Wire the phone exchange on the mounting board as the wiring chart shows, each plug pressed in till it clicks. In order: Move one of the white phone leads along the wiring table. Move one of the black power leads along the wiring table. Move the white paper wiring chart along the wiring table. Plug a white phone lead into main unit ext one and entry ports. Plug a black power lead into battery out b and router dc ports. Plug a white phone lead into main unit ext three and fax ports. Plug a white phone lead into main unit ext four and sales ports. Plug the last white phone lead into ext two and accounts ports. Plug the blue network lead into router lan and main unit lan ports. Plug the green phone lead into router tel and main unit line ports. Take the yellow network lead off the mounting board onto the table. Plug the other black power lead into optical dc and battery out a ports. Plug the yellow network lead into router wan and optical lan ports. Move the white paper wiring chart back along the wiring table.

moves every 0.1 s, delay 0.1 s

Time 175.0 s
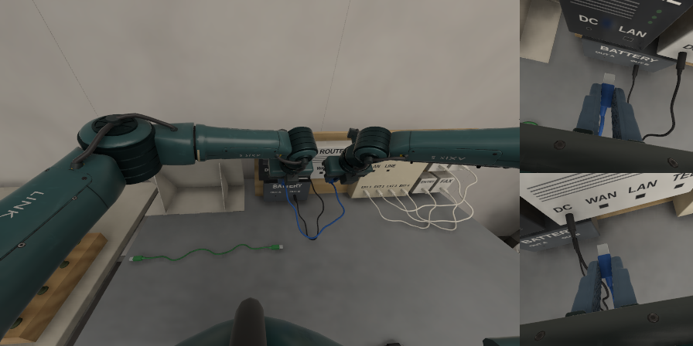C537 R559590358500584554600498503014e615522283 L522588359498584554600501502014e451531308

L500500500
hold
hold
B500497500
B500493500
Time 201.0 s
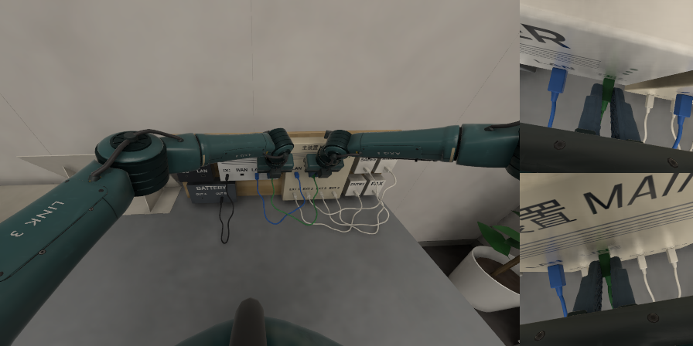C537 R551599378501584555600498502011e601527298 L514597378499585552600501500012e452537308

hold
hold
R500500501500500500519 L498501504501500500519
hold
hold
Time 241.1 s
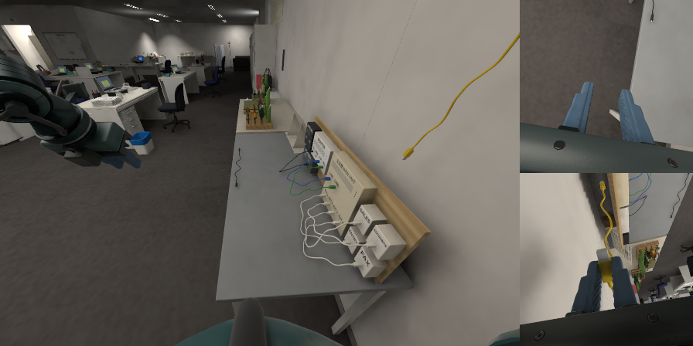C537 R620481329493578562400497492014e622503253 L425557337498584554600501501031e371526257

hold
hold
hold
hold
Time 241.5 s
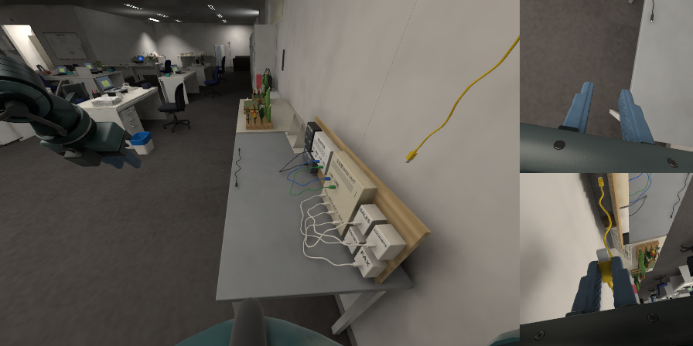C537 R620481329493578562400497492014e622503253 L425557337498584554600501501031e371526257

hold
hold
hold
hold
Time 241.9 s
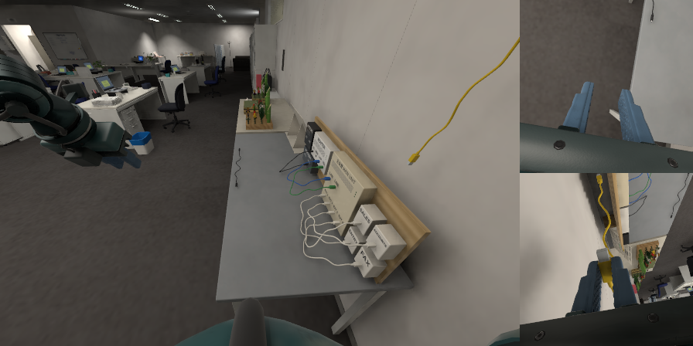C537 R620481329493578562400497492014e622503253 L425557337498584554600501501031e371526257

hold
hold
hold
hold
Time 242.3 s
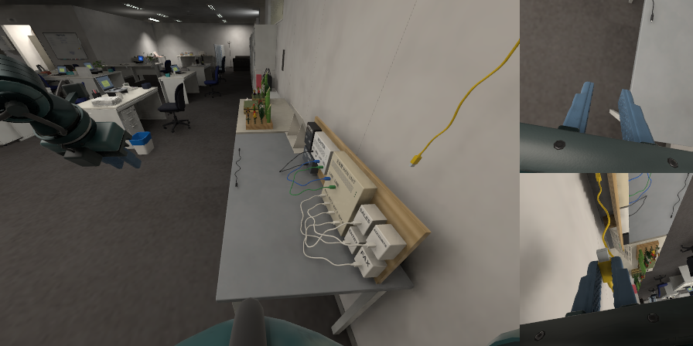C537 R620481329493578562400497492014e622503253 L425557337498584554600501501031e371526257

hold
hold
hold
hold
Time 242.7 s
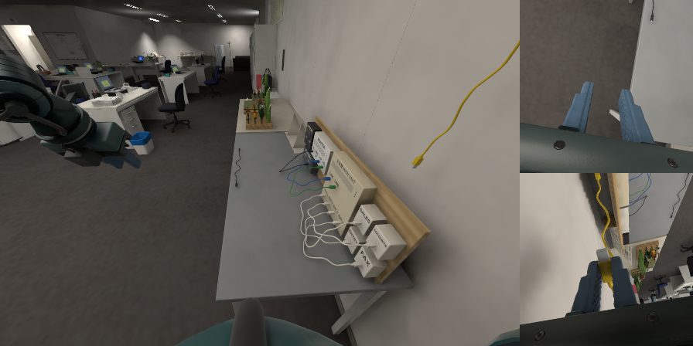C537 R620481329493578562400497492014e622503253 L425557337498584554600501501031e371526257

hold
hold
hold
hold
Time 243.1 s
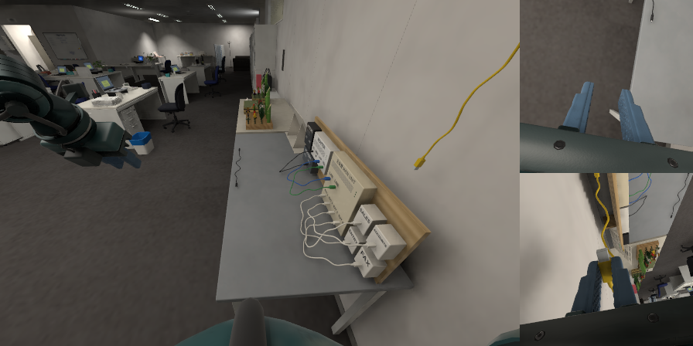C537 R620481329493578562400497492014e622503253 L425557337498584554600501501031e371526257

hold
hold
hold
hold
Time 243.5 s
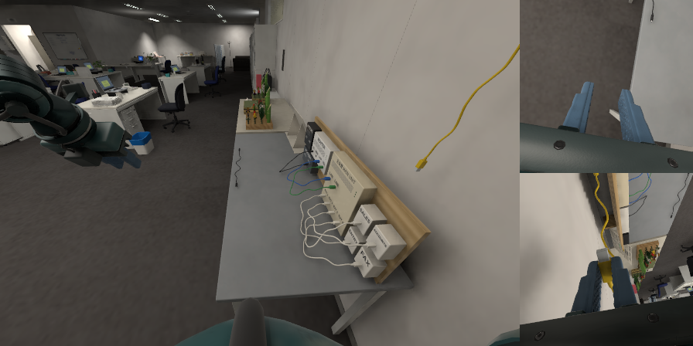C537 R620481329493578562400497492014e622503253 L425557337498584554600501501031e371526257

hold
hold
hold
hold
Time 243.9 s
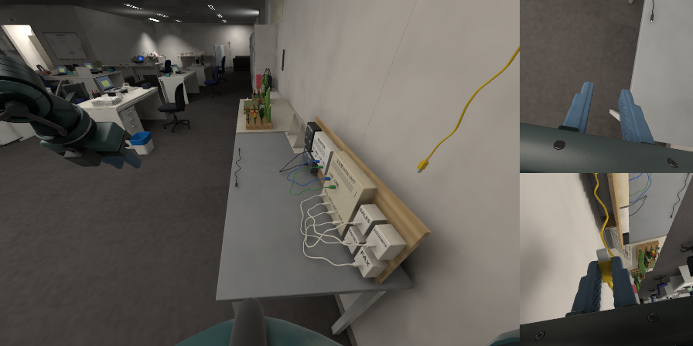C537 R620481329493578562400497492014e622503253 L425557337498584554600501501031e371526257

hold
hold
hold
hold
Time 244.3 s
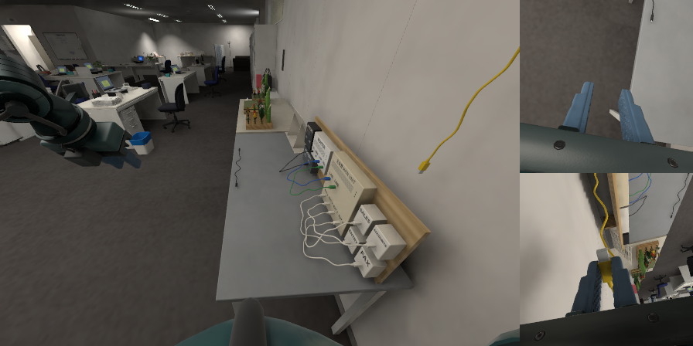C537 R620481329493578562400497492014e622503253 L425557337498584554600501501031e371526257

hold
hold
hold
hold
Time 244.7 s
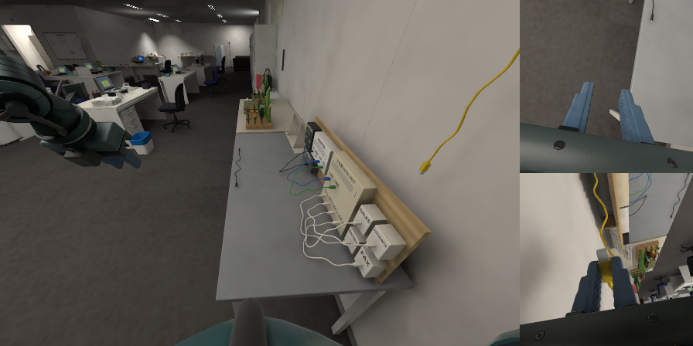C537 R620481329493578562400497492014e622503253 L425557337498584554600501501031e371526257

hold
B500501500
B500503500
B500506500
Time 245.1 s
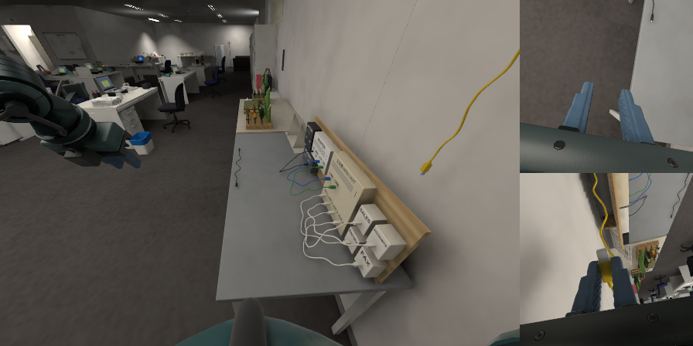C537 R620481329493578562400497492014e622503253 L424557337498584554600501501031e371526257

B500508500
B500511500
B500514500
B500517500
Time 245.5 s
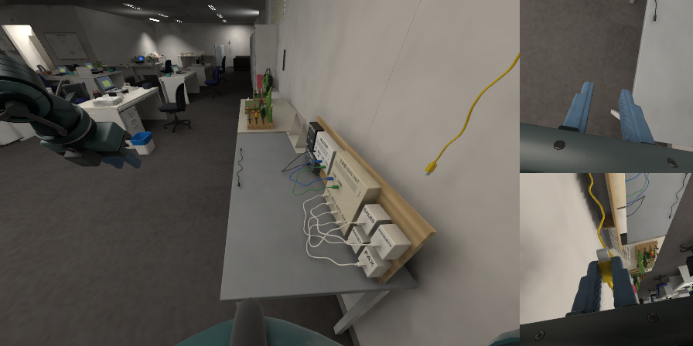C537 R620481329493578562400497492014e623503253 L424556337498584554600501501031e371526257

B500519500
B500521501
B500524501
B500526500
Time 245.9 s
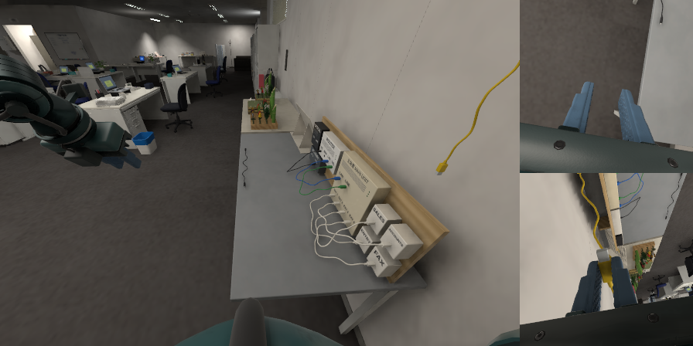C537 R620481329493578562400497492014e623503253 L424557337498584554600501501031e372526257

B500528500
B500530500
B500532500
B500533500
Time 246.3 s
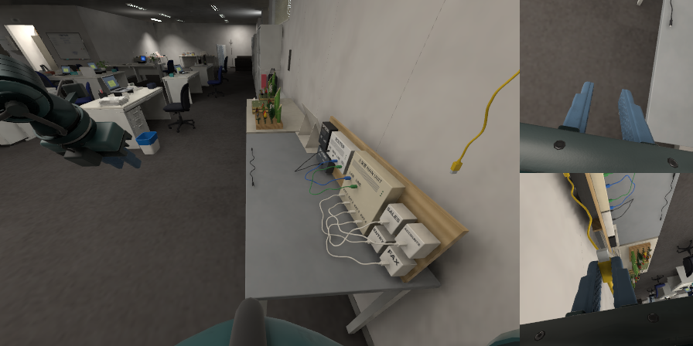C537 R620481329493578562400497492014e624503253 L425557337498584554600501501031e373526257

B500534501
B500535501
B500537500
B500538500
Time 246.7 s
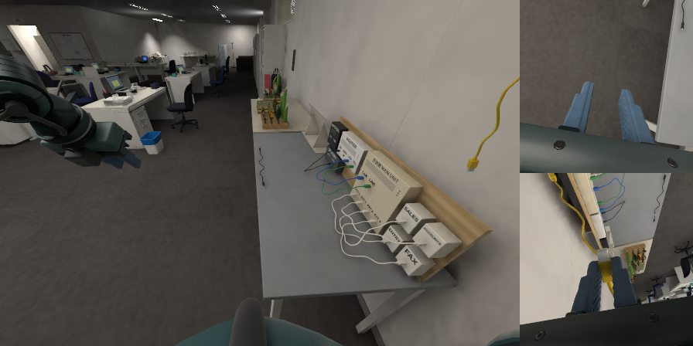C537 R620481329493578562400497492014e624503253 L424556337498584554600501501031e373526257

B500539501
B500539501
B500539500
B500540500
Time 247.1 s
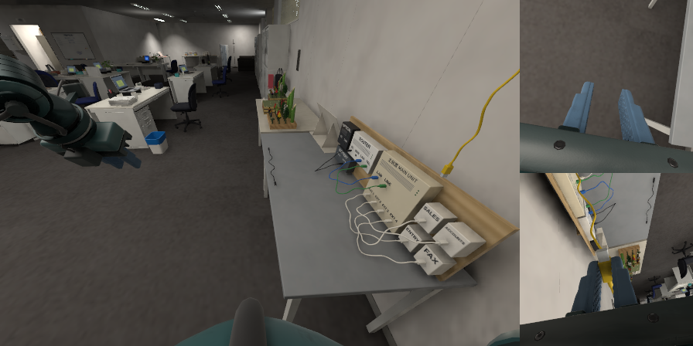C537 R620481329493578562400497492014e624503253 L425557337499584554600501501031e373526257

B500539500
B500539501
B501539501
B501538500
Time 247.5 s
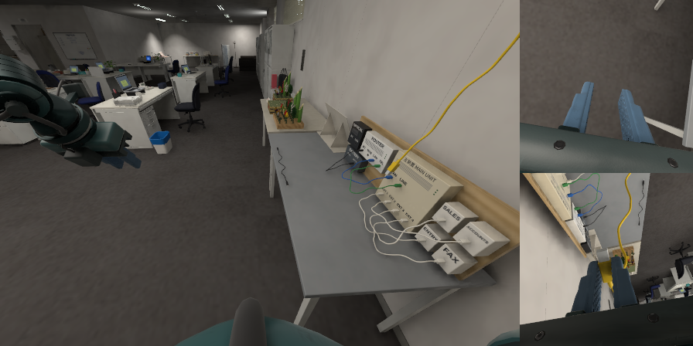C537 R620481329493578562400497492014e624503253 L425557337498584554600501501031e373526258

B500536500
B500536501
B500535501
B500533500
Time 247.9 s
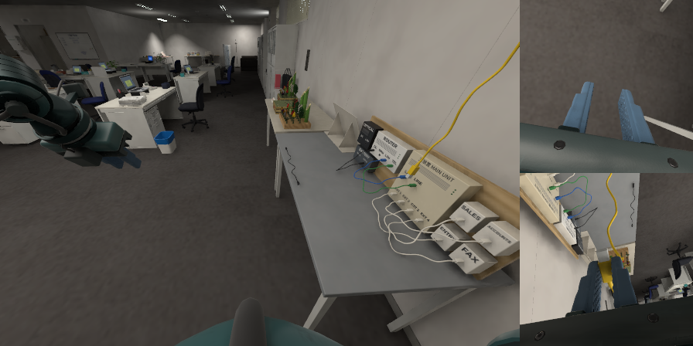C537 R620481329493578562400497492014e624503253 L424556337498584554600501501031e373526258

B500531500
B500530500
B500528500
B500526500
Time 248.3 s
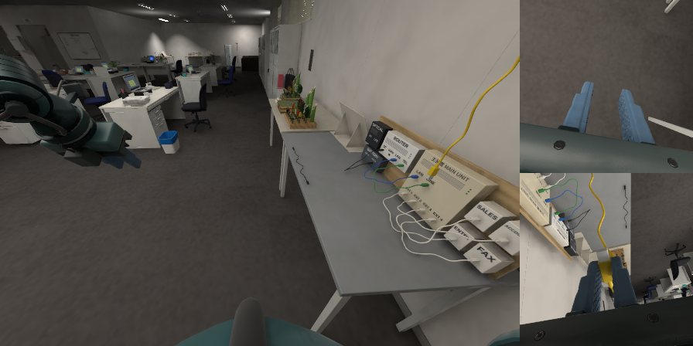C537 R620481329493578562400497492014e624503253 L425557337499584554600501501031e372526257

B500524501
B500521501
B500519500
B500516500
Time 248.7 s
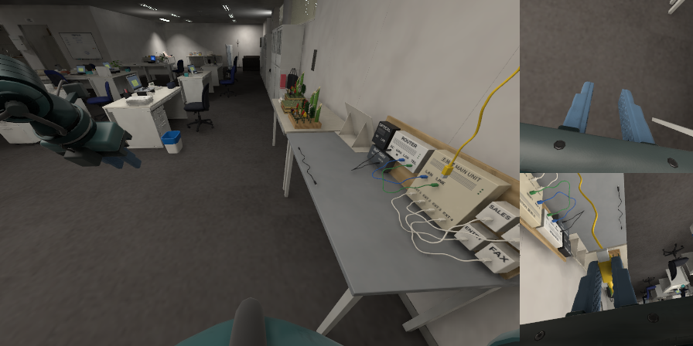C537 R620481329493578562400497492014e623503253 L425557337499584554600501501031e372526257

B500514500
B500511500
B500508500
B500505500
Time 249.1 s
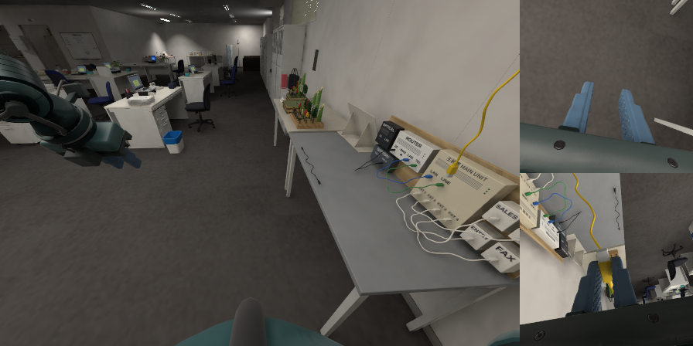C537 R620481329493578562400497492014e623503253 L425557337499584554600501501031e371526257

B500503500
hold
B502502498
B504504495
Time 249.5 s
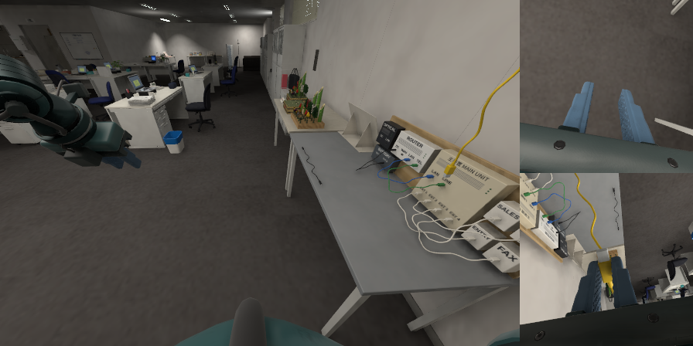C537 R620481329493578562400497492014e622503253 L425557337499584554600501501031e371526257

B505506493
B507508491
B509509489
B510511486
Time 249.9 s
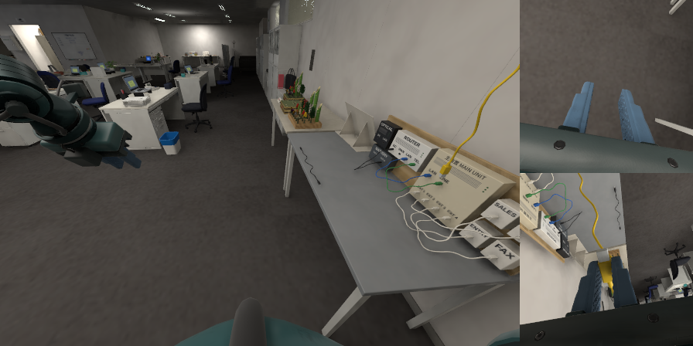C537 R620481329493578562400497492014e623503253 L425556337498584554600501501031e371526256

B512513484
B514515482
B515517481
B517518479
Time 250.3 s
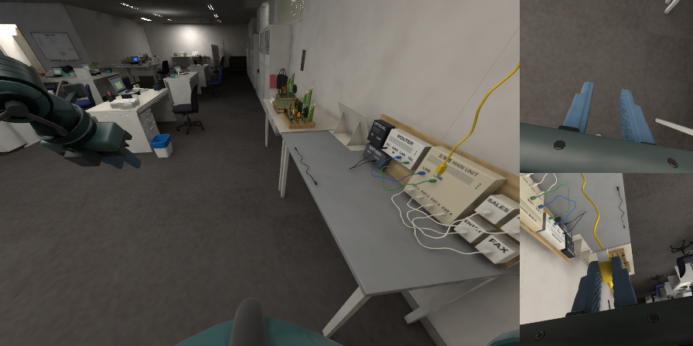C537 R620481329493578562400497492014e623503253 L425557337498584554600501501031e372526256

B519520476
B520521474
B521523472
B523524471
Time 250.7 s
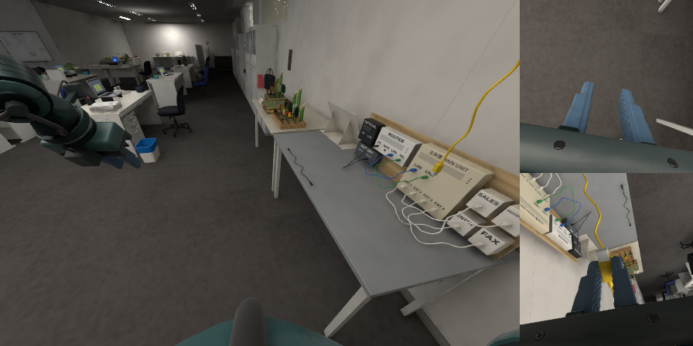C537 R620481329493578562400497492014e623503253 L425557337498584554600501501031e372526255

B525526469
B526527467
B527528465
B528529464
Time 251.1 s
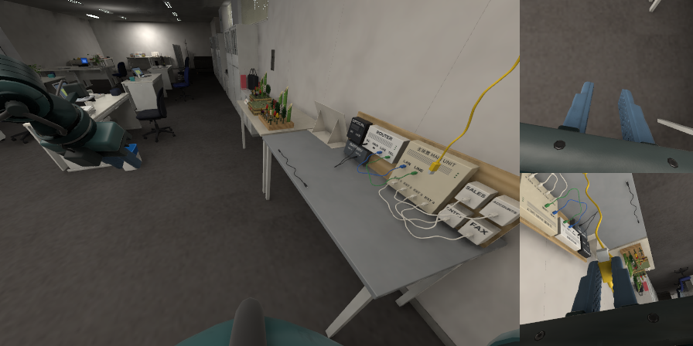C537 R620481329493578562400497492014e623503253 L425557337498584554600501501031e372526254

B530530463
B531532461
B532533460
B532534459
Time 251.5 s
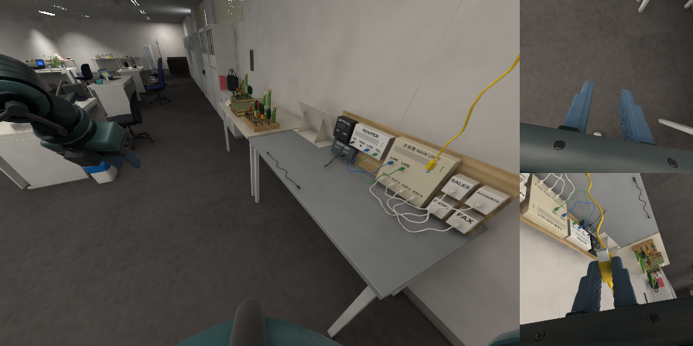C537 R620481329493578562400497492014e624503253 L425557337498584554600501501031e372526254

B534534457
B534535456
B535536456
B536537455
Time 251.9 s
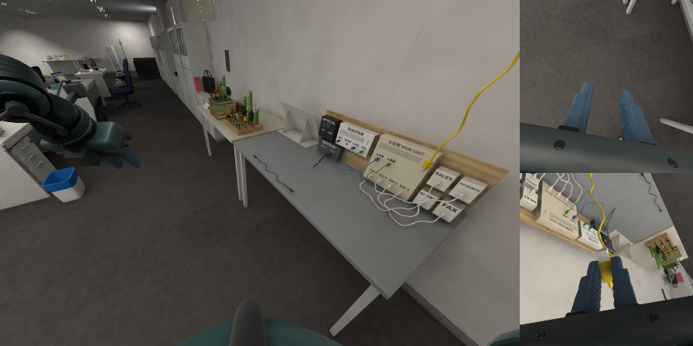C537 R620481329493578562400497492014e624503253 L425557337498584554600501501031e372526253

B537537454
B537537454
B537538453
B538539452
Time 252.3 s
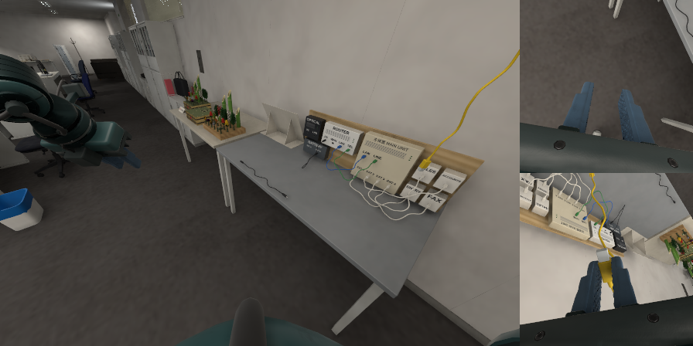C537 R620481329493578562400497492014e624503253 L425557337498584554600501501031e372526253

B538539452
B539539452
B539539452
B538538452
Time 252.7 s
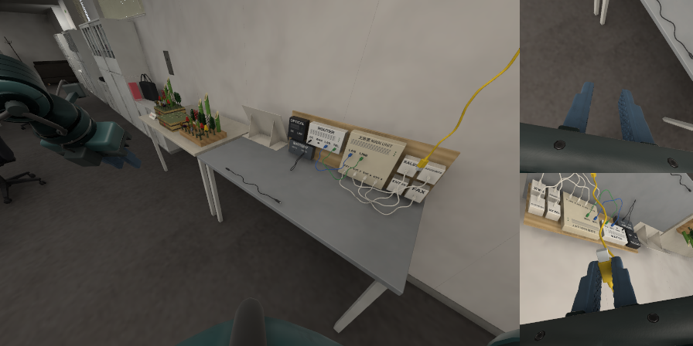C537 R620481329493578562400497492014e624503253 L425557337498584554600501501031e373526253

B537538452
B538539452
B538539453
B537538454
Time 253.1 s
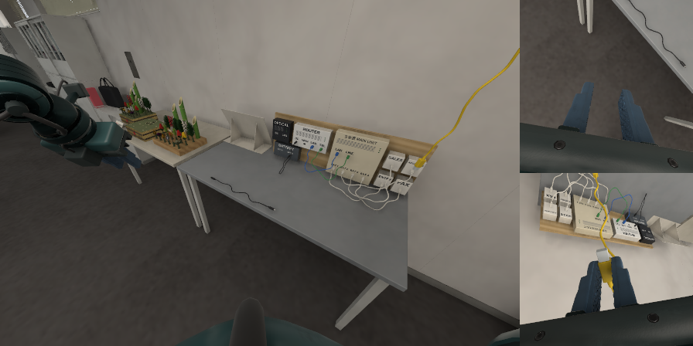C537 R620481329493578562400497492014e624503253 L425556338498584554600501501031e373526253

B537537454
B536537454
B536536455
B535536456
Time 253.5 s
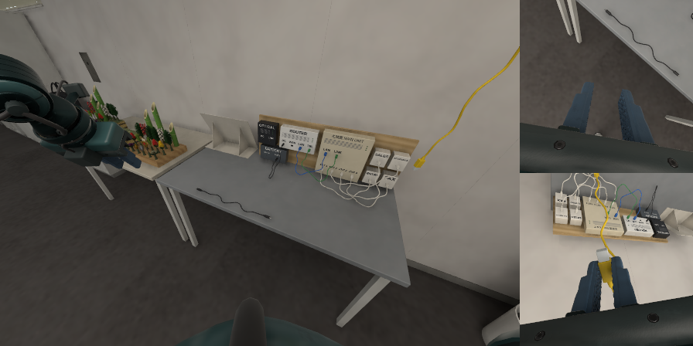C537 R620481329493578562400497492014e624503253 L425556337498584554600501501031e372526253

B534535457
B534534457
B533533459
B531532461
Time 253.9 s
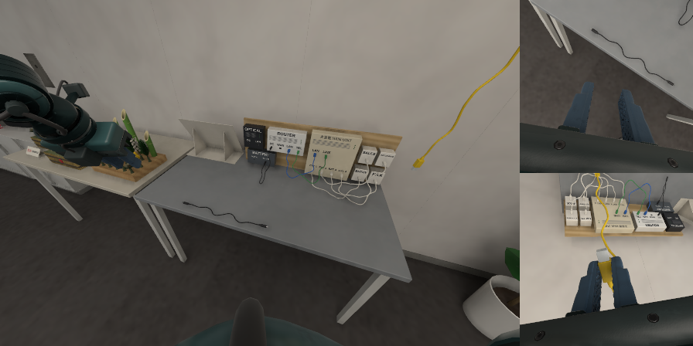C537 R620481329493578562400497492014e624503253 L425557337499584554600501501031e372526254

B530532462
B529531462
B528529464
B527527466
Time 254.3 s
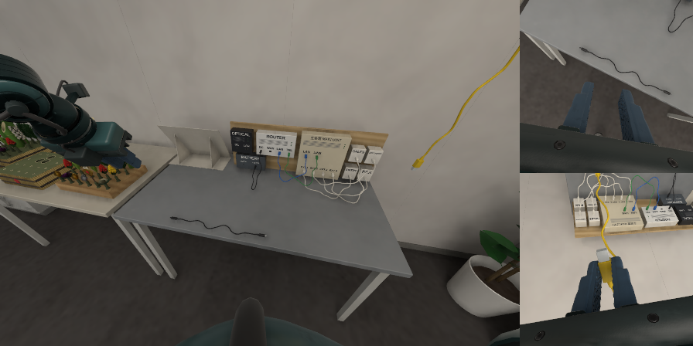C537 R620481329493578562400497492014e624503253 L425557337499584554600501501031e372526254

B526526468
B524525470
B522524471
B521523473
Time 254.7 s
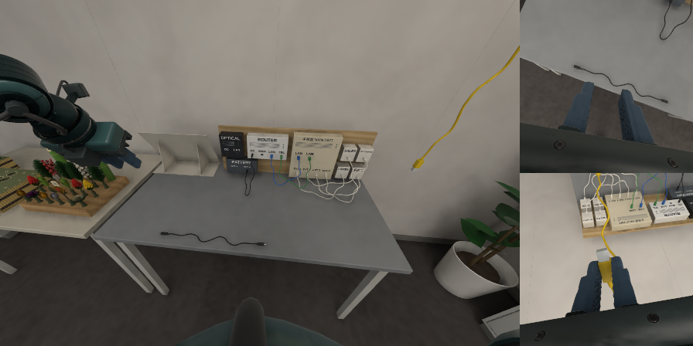C537 R620481329493578562400497492014e623503253 L425557337498584554600501501031e372526255

B520521474
B518519476
B516517479
B515516481
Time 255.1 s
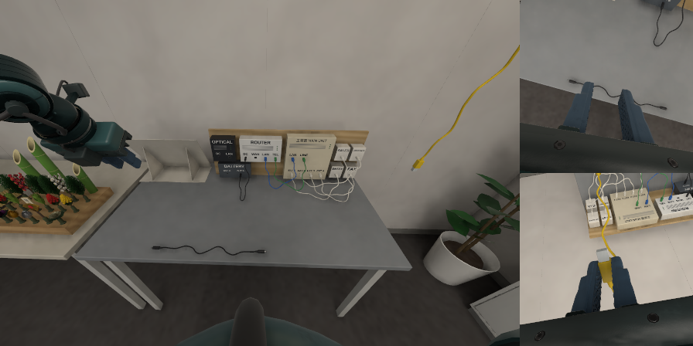C537 R620481329493578562400497492014e623503253 L425557337498584554600501501031e372526255

B513514483
B511513485
B510511487
B508509490
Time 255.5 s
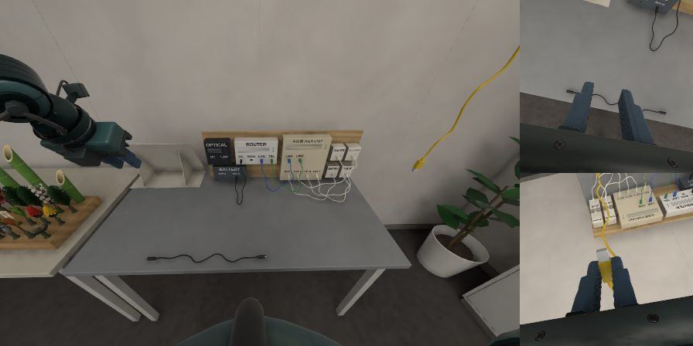C537 R620481329493578562400497492014e623503253 L425557337498584554600501501031e371526256

B506507492
B505505494
B503503496
hold
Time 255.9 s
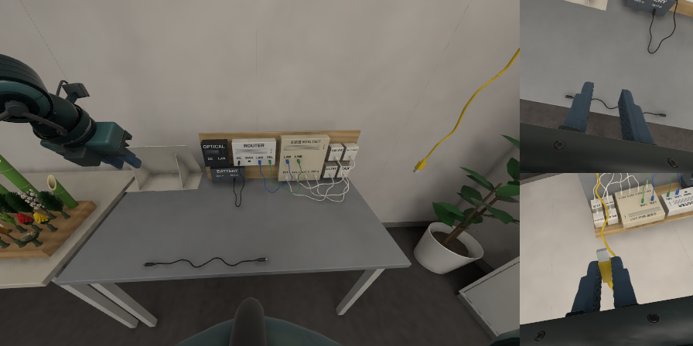C537 R620481329493578562400497492014e622503253 L425557337499584554600501501031e371526257

hold
hold
hold
hold
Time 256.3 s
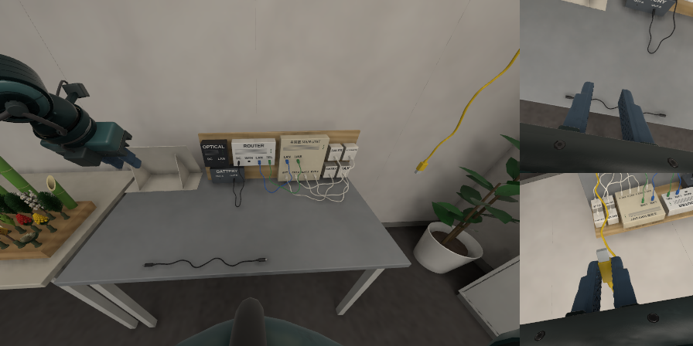C537 R620481329493578562400497492014e622503253 L425556337498584554600501501031e371526257

hold
B501500500
B510500500
B525501500
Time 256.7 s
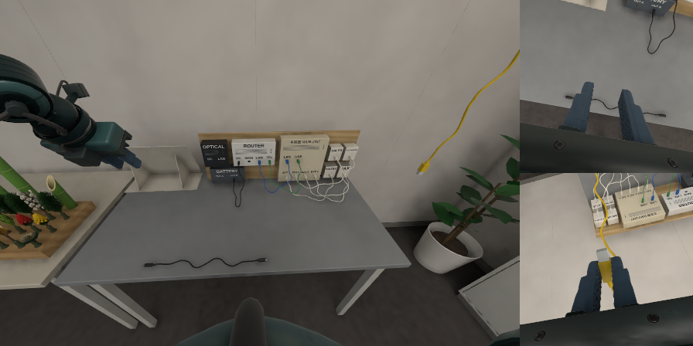C537 R620481329493578562400497492014e622503253 L425556338498584554600501501031e371526257

B540502500
B550502500
B554502501
B552502501
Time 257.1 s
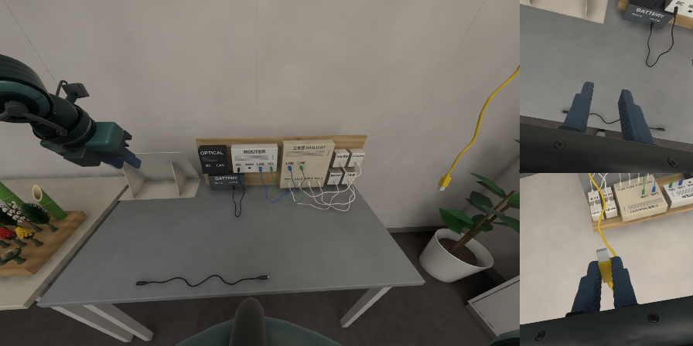C537 R620481329493578562400497492014e623503250 L425557337499584554600501501031e371526254

B544502500
B531502500
B515501500
hold
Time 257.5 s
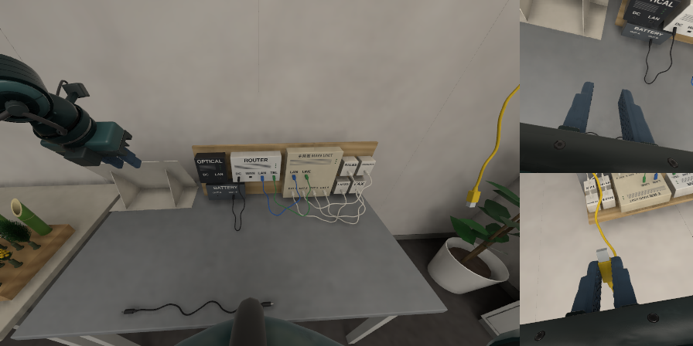C537 R620481329493579561400497492014e622503251 L425557337499584554600501501031e371526255

hold
hold
hold
hold
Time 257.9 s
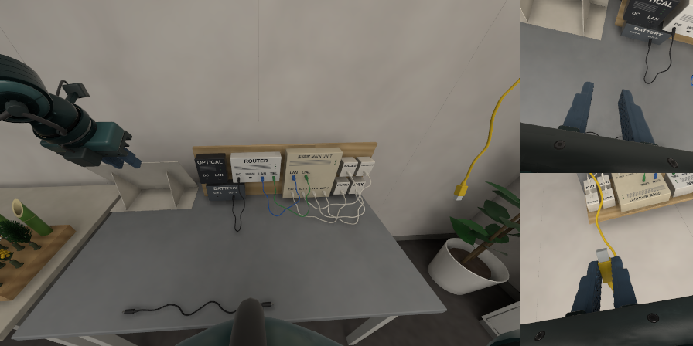C537 R620481329493578562400497492014e622503253 L425556337498584554600501501031e371526258

hold
hold
hold
hold
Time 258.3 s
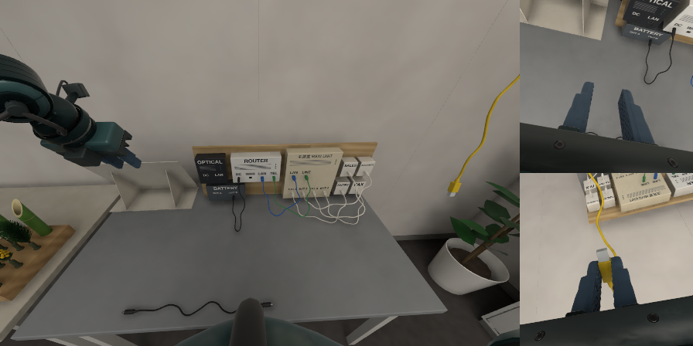C537 R620481329493578562400497492014e622503253 L425556337498584554600501501031e371526257

hold
hold
hold
hold
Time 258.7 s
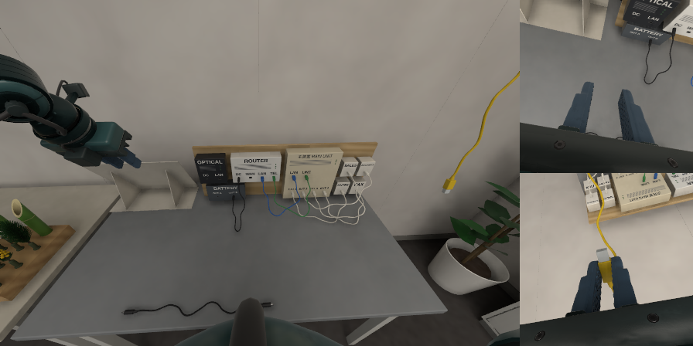C537 R620481329493578562400497492014e622503253 L425557337498584554600501501031e371526257

R488503500499497500500 L489501494500496500500
R474506500499493499500 L477502486500492500500
R464509501498490499500 L465504479500488500500
R459511501498488500500 L457506475500485500500
